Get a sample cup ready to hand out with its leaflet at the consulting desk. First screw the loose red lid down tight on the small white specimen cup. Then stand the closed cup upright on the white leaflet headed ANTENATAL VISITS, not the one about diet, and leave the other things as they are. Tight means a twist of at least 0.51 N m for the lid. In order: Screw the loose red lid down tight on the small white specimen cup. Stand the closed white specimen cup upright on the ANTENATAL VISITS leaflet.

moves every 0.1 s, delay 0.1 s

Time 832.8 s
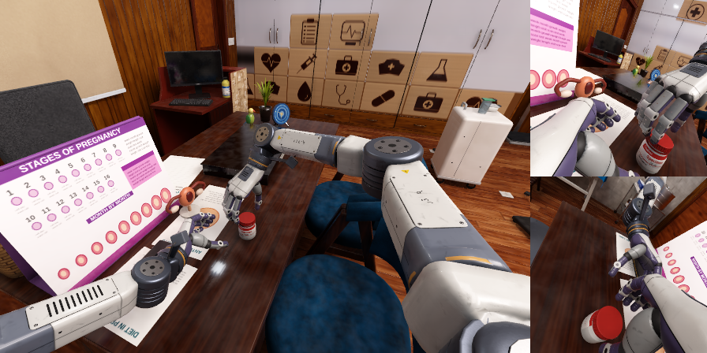C532 R487618385499600500431499427067t515506624i521588626m503588626r487586622l473591608e558559347 L466623371569548554550521416077t515500625i521407625m504407625r488407622l473409608e396581264 E466532

R500501500500449499500l500499501
R499500499500446499500
R498500499500445500500
R499500500500445499500e453493493 Le500500500
R499500500501444499500e464484493
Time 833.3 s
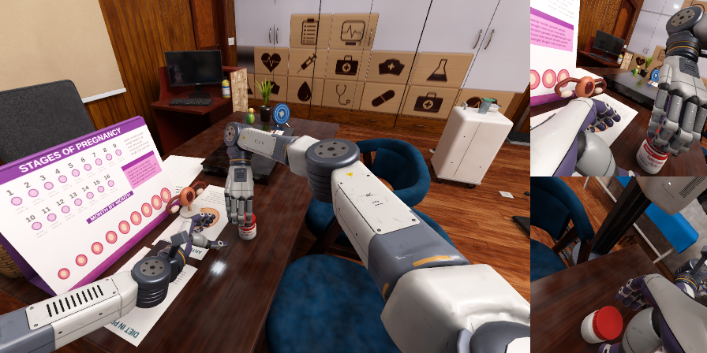C532 R486618384499600500513500401066t515506624i521587626m503588626r487587622l473589609e531560347 L466623371569548554550521416077t515500625i521407625m504407625r488407622l473409608e396581264 E466532

R500499500501445499500
R500500500500445499500
R501500500500446499500
R501500500500446499500
R501499500500446500500e517476501
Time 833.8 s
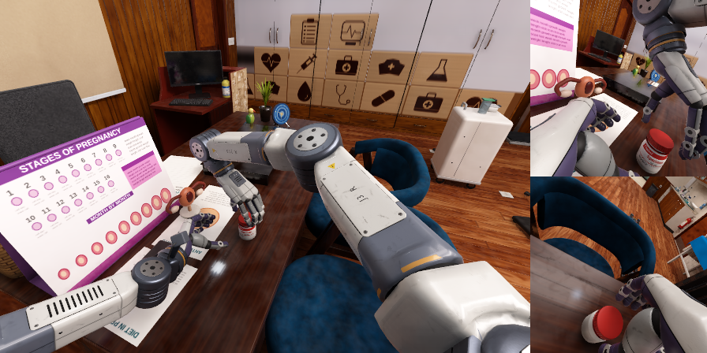C532 R486618384500600500588500453066t515506624i521587626m503588626r487587622l473589609e523553345 L466623370569548554550521416077t515500625i521407625m504407625r488407622l473409608e396582264 E466532

R500500499500445500500
R500500499500446500500
R500500500500446500500
R500500500500446500500
R500500499500446500500 L502501501
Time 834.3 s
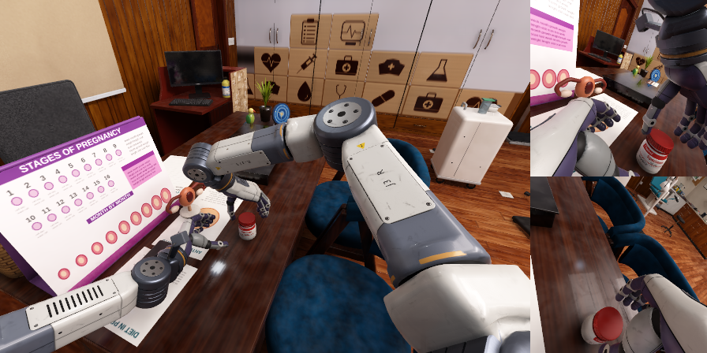C532 R486618384500600500589500545066t515506624i521587626m503588626r487587622l473589609e534542346 L466623371569548554550521416077t515500625i521407625m504407625r488407622l473409608e396582264 E466532

R500500499500446500500e546497499 L509505504
R501500500500447500500 L518510509
R501501501500452500500 L528515516
R501502501500458501500e543507495 L534516520
R500504501500467501500e536514496 L533514520
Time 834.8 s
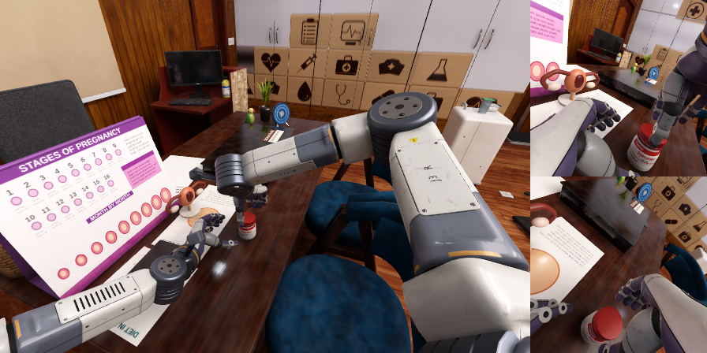C532 R486618384501600500520500598066t515506624i521587626m503588626r487587622l473589609e556539345 L474627375569548554550521416077t515500625i521407625m504407625r488407622l473409608e402584268 E466532

R500508501500476501500e525515497 L528509518e533519511
R500510501500488500500e512511499 L521506515e526520505
R500510501500496500500e503506500 L514505511500500500500e520517502
L507503506e511509501
R500503500
